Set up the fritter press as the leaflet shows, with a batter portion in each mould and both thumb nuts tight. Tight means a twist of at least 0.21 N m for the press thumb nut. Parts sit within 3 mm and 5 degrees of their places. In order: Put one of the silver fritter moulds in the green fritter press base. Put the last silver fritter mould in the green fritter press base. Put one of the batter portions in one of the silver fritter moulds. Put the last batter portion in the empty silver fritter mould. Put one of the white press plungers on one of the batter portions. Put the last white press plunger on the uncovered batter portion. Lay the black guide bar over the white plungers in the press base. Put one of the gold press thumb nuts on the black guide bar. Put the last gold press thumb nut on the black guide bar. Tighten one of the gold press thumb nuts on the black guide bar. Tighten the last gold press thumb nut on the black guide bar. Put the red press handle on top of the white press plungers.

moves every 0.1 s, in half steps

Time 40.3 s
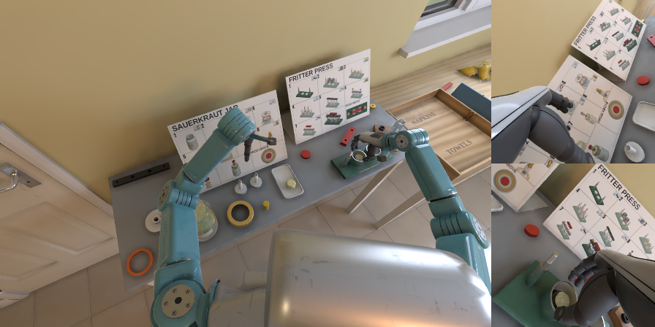C557 R607692385499600500459499591050t515515624i521580626m504579625e632655294 L496648365500600500495500400096t515512623i521394624m504394625e447648317

R488492532t500485500i500514500m500515500
R489496535499500497500t500483500i500516500m500517500
R488498537t500482499i500516499m500517500
R486500536t500487498i500512498m501512499
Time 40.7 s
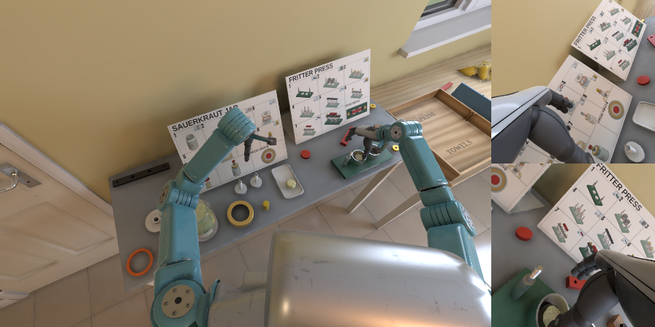C557 R605691392499600499459500591091t515494624i521600626m504600626e626651301 L496648365500600500495500400096t515512623i521394624m504394625e447648317

R488508532m501507500
R491516527
R494520517m500501500
R497522505
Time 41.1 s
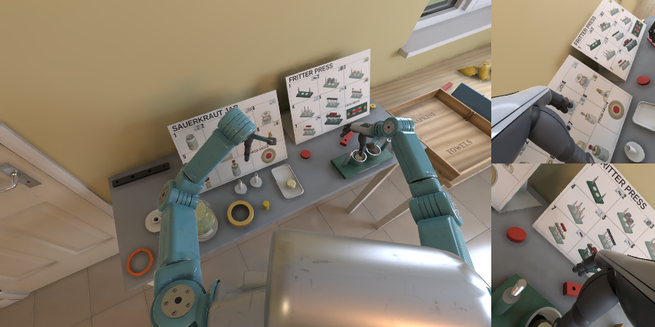C557 R603694397499600499459501591096t515488623i521603625m504607626e619649306 L496648366500600500495500400096t515512623i521394624m504394625e447648317

R502518501
R500514500
R496508498
R495504497
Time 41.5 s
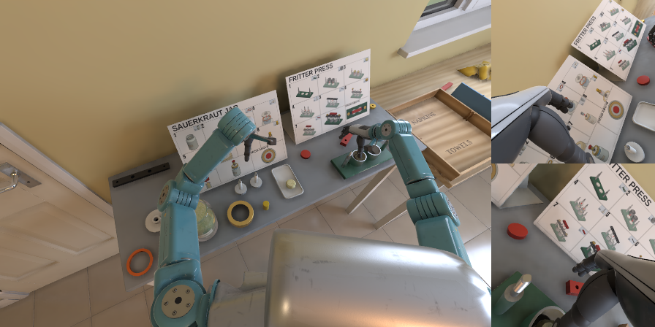C557 R603697397500600499459500591096t515487623i521603625m504606625e619650305 L496648366500600500495500400096t515512623i521394624m504394625e447648317

R494502499t501500500
R496500500
R497488501
R500472500
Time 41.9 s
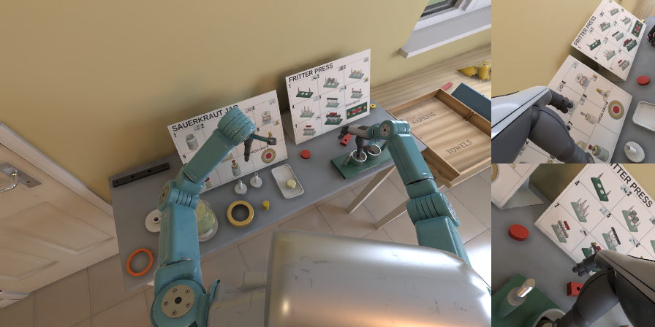C557 R602696397500600499459500591096t515487623i521603625m504606625e619650305 L496648366500600500495500400096t515512623i521394624m504394625e447648317

R503460499
R505458496
R504462493
R504472493
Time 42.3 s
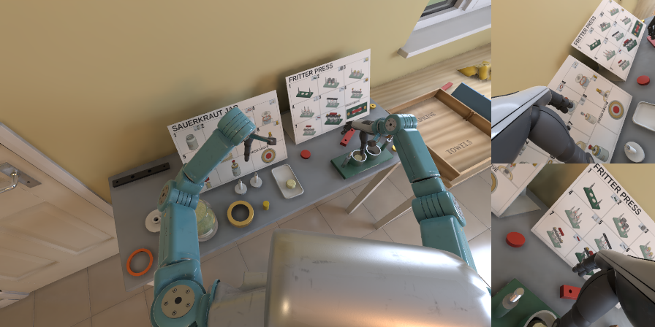C557 R602688396500600500459500591096t515487623i521603625m504606625e621648305 L496648366500600500495500400096t515512623i521394624m504394625e447648317

R502484496
hold
hold
hold
hold
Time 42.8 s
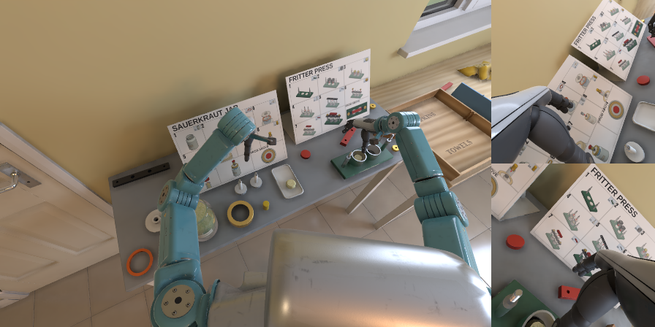C557 R603686396500600500459500591096t515487623i521604625m504606625e622648305 L496648366500600500495500400096t515512623i521394624m504394625e447648317

hold
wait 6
R496480495t500509502i500497501m500496500
R487458491t500515502i500491501m500490500
R468444479t500516501i500489500m500488500
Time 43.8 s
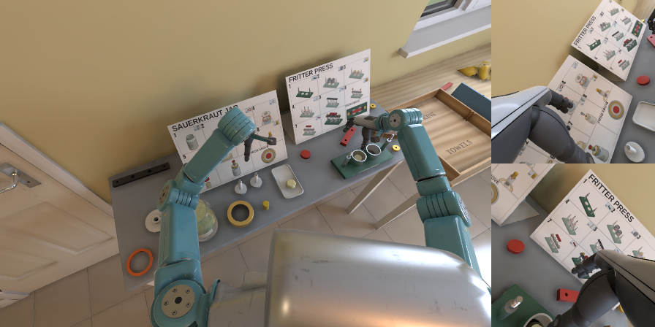C557 R601680395500600500459500591085t515498625i521597627m504599625e623647305 L496648366500600500495500400096t515512623i521394624m504394625e447648317

R448444466500498500500t500512500m500488500
R428460456t500510500i500496498m500488500
R414478449t500506500i500494499m500489500
R408492448t500504500i500496500m500495500
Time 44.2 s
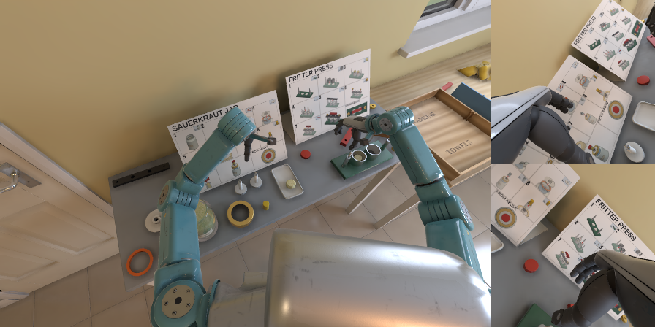C557 R585672385500600500459500591062t516510625i521588625m504585625e624649303 L496648366500600500495500400096t515512623i521394624m504394625e447648317

R408498448500498500500i500495500m500496500e492516498
R408500448t500499500i500499500m499500500
R409500446t500504500i500497500m500498500
R407502445t500501500m500499500
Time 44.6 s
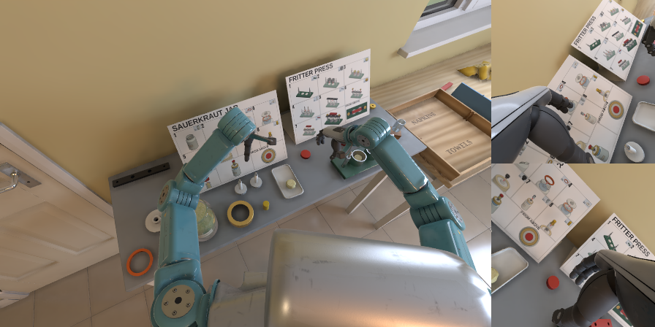C557 R565672374500600501458500591057t516512625i521585625m504583625e621652303 L496648365500600500495500400096t515512623i521394624m504394625e447648317

R407502445t500502500
R409508449t500499500i500498500
R413520451
R423540453500498500500
